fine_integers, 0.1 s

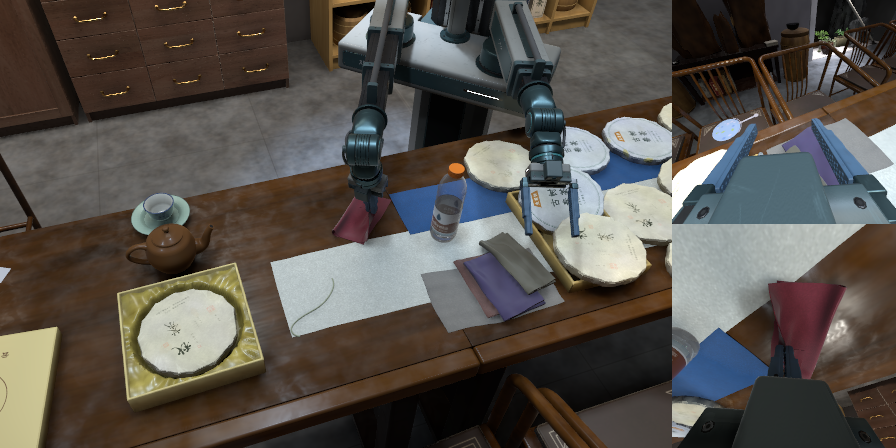R 623 39 40, -29 -1 -96, 4 -100 0, 2. L 631 433 164, 82 37 -44, 41 -91 0, 80. Camera 1500 399 982, -61 -32 -73, -46 89 0
62324,3862,3956,30984,605,-4573,163,63062,43323,16365,-24322,-5260,-15238,8000

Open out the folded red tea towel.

62337,3817,3711,30978,609,-4590,0,63073,43293,16126,-24302,-5255,-15261,8000
